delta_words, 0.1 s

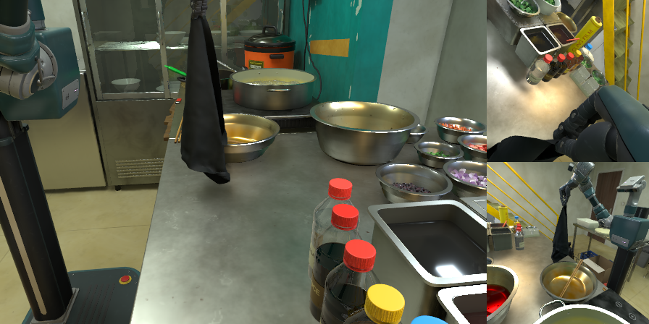R -95 23 784, 0 100 0, 46 0 -89, 0, tips 15 39 125, 24 48 125, 6 48 126, -10 43 56, -22 42 51. Camera 1253, 0 43 91, 100 0 0

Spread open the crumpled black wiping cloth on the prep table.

R right 0 tipaway 0t506543476i493481491m497480487r500500500l500500500
